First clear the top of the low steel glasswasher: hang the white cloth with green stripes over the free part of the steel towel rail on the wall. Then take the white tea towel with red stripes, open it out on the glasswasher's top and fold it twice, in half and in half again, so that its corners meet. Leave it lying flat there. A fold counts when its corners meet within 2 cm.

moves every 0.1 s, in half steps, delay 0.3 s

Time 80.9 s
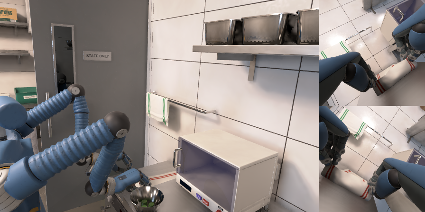C513 R482693534554578532567437539000t525565697i538584701m508582699r478581694e459569461 L455693580559578521427563473000t527433698i539414702m507422699r478419694e372564594

R473522487495500507500 L473524485
R480514492 L480516492497500505500
R489506494 L489508494
R495500497498500502500
L498498498500500502500
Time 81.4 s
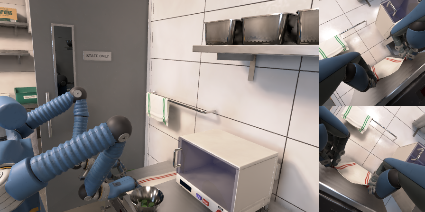C513 R474702529548583528572444542000t525565697i538584701m508582699r478581694e460573463 L447702575552583519422556472000t527433698i539414702m507422699r478419694e374567595

hold
hold
hold
hold
Rt505529489i497479492 Lt503471488i497522491m501506496
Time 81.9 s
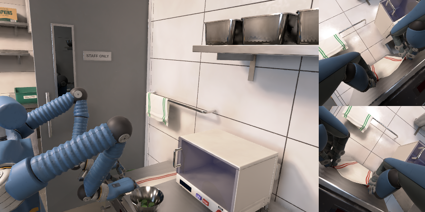C513 R473703528547584528572445542000t525565697i538584701m508582699r478581694e460573463 L446703574551584519421554471000t527433698i539414702m507422699r478419694e374567594

Rt504518493i498489495m500498497r499506500 L498496500t502483493i498512495m501499498r500494500
Rt502498498i499508500m500510499r500511500 Lt501504498i498497497m500487500r500485500
Rt502486500i500514499m500514499r500518501 Lt500517501i499493497m500486500r501488499
Rt502483501i500518500m500517501r500512500 Lt500520502i499486499m500483501r500489499
Rt501486502i500510499m500510501r500508500 Lt500516502i500488500m500488501r500492500
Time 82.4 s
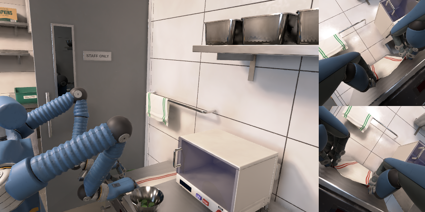C513 R473703528547584528572446542000t524566696i537586701m507584698r478587693e460573463 L446703574551584519421554471000t526432696i538412701m507417698r478413694e374567594

Rt500495501m500504501 Lt500506501i500494501m500494501
Rt500496501i500498499
Rt500496501i500499500 Li500501500
R496498501 L496498499t500504501
R496496501 Li500501500
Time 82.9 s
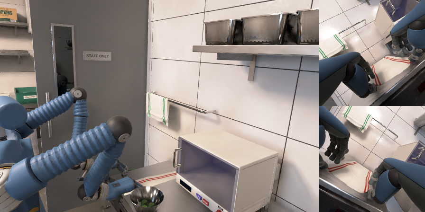C513 R473703529547584528572445542022t526552697i537600699m507600699r478600694e460573463 L446703574551584519421554471023t526448698i537399700m507400700r478399693e374567594

Rt500495501 L496496499t500505500
R496494499t500496501
R496494499 L496494499500502500500
R493492497t500496501 L496492499
R491492496498500502500t500498501 L491490496498502502500
R484488491497500505500 L484488493497500505500t500499501
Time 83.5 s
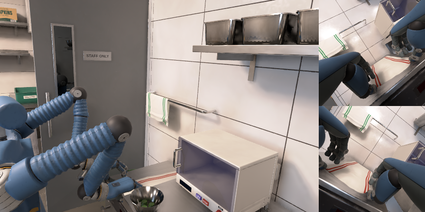C513 R473702528547584528572446543025t526549698i537600699m507600699r478600694e460572463 L446702574551584518421554472026t526452698i537400700m507400700r478399693e374566594

R477484488493500507500t500501500 L477484486496500509500t500498500
R473476485492500512500t500503499 L473478485496500513500t500497500
R480460490489500516500 L480460490494500520500
R491442496486500523500 L491442498493500524500
R509422506485500525500e459394378 L511422506489500529500
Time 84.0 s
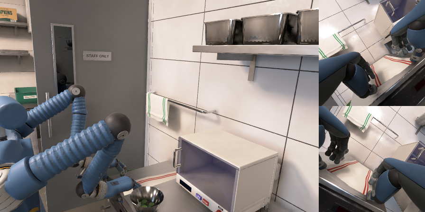C513 R469700526543587525575450544026t526548698i537600699m507600699r478600694e458567460 L442700572547587516418550471025t526451698i537400700m507400700r478399693e370561594

R525408515483500528500e459406357 L525410515490500533500
R544406524484498530500e451418375 L546406526488500533500
R560410533485498529500e435422421 L560408533488500531500e431418432
R569422537489498525500e436436468 L567422540491500524500e470448420
R571434537491500518500e446454505 L570436543494500520500e507470401
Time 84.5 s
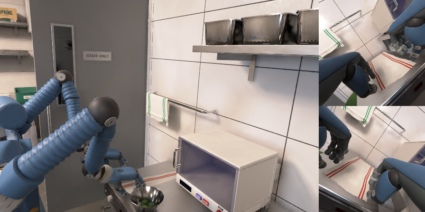C513 R471686527524596513583473549024t526550698i537600699m507600699r478600694e448545436 L444686574525596510409527468024t526450698i537400700m507400700r478399693e349536586

R570446535493500514500e457468529 L570450545495500515500e536490375
R569452531492500512500e473482538 L570454543496498513500
R567458531492500510500e506508521 L565458540498498511500
R556464527493502507500e530524506 L553464532500498508500e563538396
R541474520497502505500e533528502 L540474527503498505500e548536444
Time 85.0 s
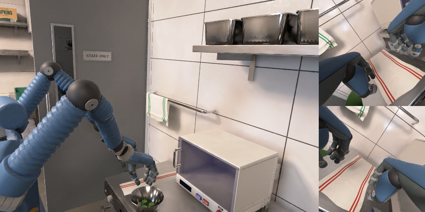C513 R486672535505600503585494552024t526550698i537600699m507600699r478600694e434533435 L459672582506600500406505467024t526450698i537400700m507400700r478399693e349528559

R523482512e520516506 L522486518505498503500e531524480
R509488504502500498500e510508508 L508492511504498499500e518514498
L498496502e513508504
Le509508504
hold
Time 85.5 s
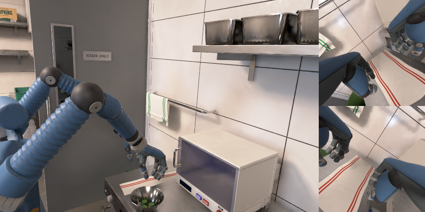C513 R495667539499600500586501551024t526550698i537600699m507600699r478600694e438536435 L468667588499600499406498467024t526450698i537400700m507400700r478399693e358533544

hold
R503502504 L503504504
R510510508 L510510508
R524524516 L525526515500498500500e542534524
R537540523 L541540522
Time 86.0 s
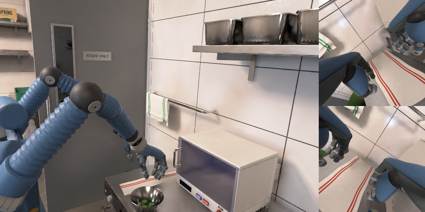C513 R495667539500600500586500551024t526550698i537600699m507600699r478600694e438536435 L468667588500600500406500467024t526450698i537400700m507400700r478399693e357533544

R551556531500502500500 L557556529500496500500
R560566537500502500500 L568566535502496498500
R565570538 L572570535502496498500
R562570537 L568572535503496495500e574588534
R553570532502502498500 L557572529503496495500e566586534
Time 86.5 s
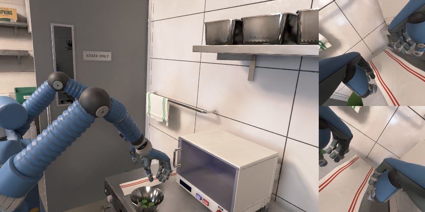C513 R504677544499600499586501551024t526550698i537600699m507600699r478600694e445544444 L479677593498600499406498465024t526450698i537400700m507400700r478399693e369543549

R542570526 L545570524e556580534
R528564519 L532566516e545570530
R516556511 L518558511501498496500e534558528
R507542507 L507544507
R503528504 L503528504
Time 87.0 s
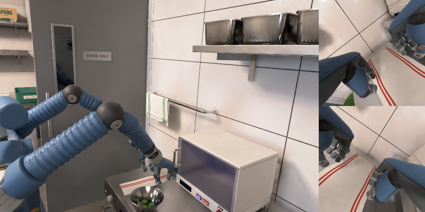C513 R516695551498600498586503550024t526550698i537600699m507600699r478600694e454558454 L492695599498600499407498463024t526450698i537400700m507400700r478399693e382560554

R500516502 L498514502
hold
L496500501
hold
hold
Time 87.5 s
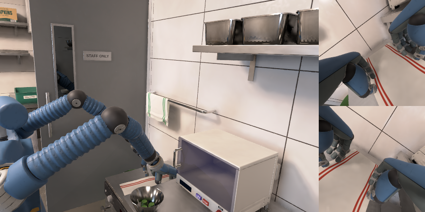C513 R518702552499600499586501550024t526550698i537600699m507600699r478600694e455562458 L493702600499600500407499462024t526450698i537400700m507400700r478399693e384564557

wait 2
R496502499 L498502500
R496512499 L496510501
R496520499 L496518499
R496524499 L496522499
R496518499 L498516498
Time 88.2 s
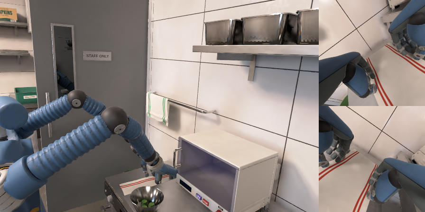C513 R518703552500600499587501550024t526550698i537600699m507600699r478600694e456562458 L494703600499600500407499462024t526450698i537400700m507400700r478399693e385565558

R496510499 L496510501
R496508499 L496508501
hold
R496506499 L496506501
R496504499i500501501 Li500499500
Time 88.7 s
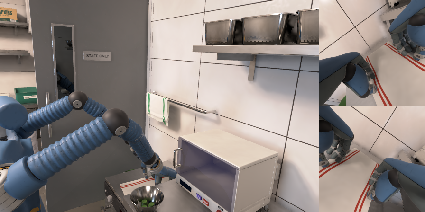C513 R518706552500600500587500550023t526550698i537599699m507600699r478600694e456564459 L494706600500600500407500462024t526450698i537401700m507400700r478399693e386567559

L496506499
Rt501500501
hold
hold
Ri500502500
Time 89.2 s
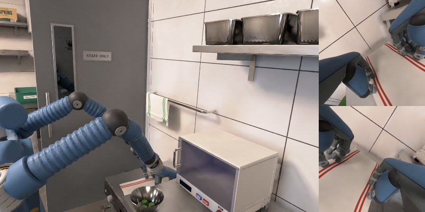C513 R518706552500600500587500550023t526550698i537599700m507600699r478600694e456564459 L494706600499600500407499462024t526450698i537400700m507400700r478399693e386567559

Rt501503500i500499500m500499500r500498500 Lt500498500i500501500m500502500r500501500
Rt500506500i500495500m500495500r500495500 L496504499t500495500i500504500m500505500r500505500
R496504499t500506500r500495500 Lm500505500
Rt500507499i500494500m500495500r500495500 Lt500494500i500505500m500505500r500505500
Rt501508499i500494500m500495500r500495500 Lt500494500i500505500m500505500r500505500
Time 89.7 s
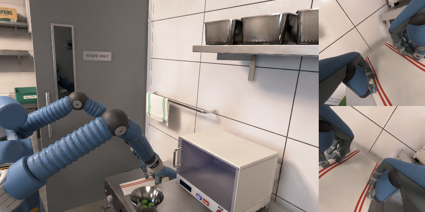C513 R518705552499600500587501550020t526551699i537598700m507598699r478598694e456564459 L494706600499600500407499462022t526450698i537402700m507402700r478401694e386567559

R498502500i500494500m500495500r500495500 L498502500t500493499i500505500m500505500r500505500
Rt500505500i500494500m500495500r500495500 Lt500492499i500505500m500505500r500505500
Rt500504500i500494500m500495500r500495500 Lt500493499i500505500m500505500r500505500
R495504497t500505500i500494500m500495500r500495500 Lt500495500i500505500m500505500r500505500
Rt500506500i500494500m500495500r500494500 Lt500496500i500505500m500505500r500505500
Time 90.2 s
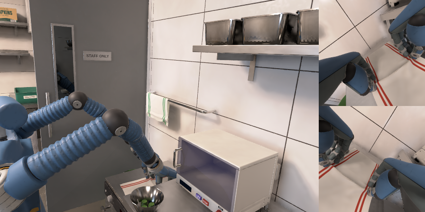C513 R518706552500600500587501550003t527560698i537588700m507590699r478590694e456564459 L494706600499600500407499462006t526442698i537410700m507410700r478409694e386567558

Rt500506499m500495500r500494500 Lt500495500i500505500m500505500r500505500
R498502498t500507499m500495500 L496504501t500495500i500506500m500505500r500505500
Rt500511496i500492497m500498499 Lt500494500
R498504498t502523492i499486494m500496497 Lt500496499m500501500
Rt503533487i498480492m500493496 Lt501483494i499511496m500504498
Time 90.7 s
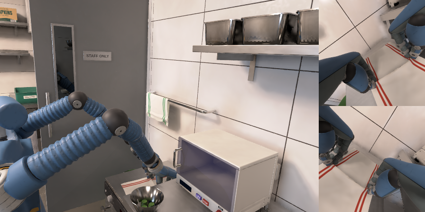C513 R518705552499600500587501550000t527563699i537583701m507582700r478581694e456564459 L494705600500600500407500462000t526437699i537416701m507418700r478417694e386567559

Rt504533487i498480492 L496504499t503472489i499517493m501507496
Lt504466486i499520491m501509495
Li499520492
L496502499
Li497520492
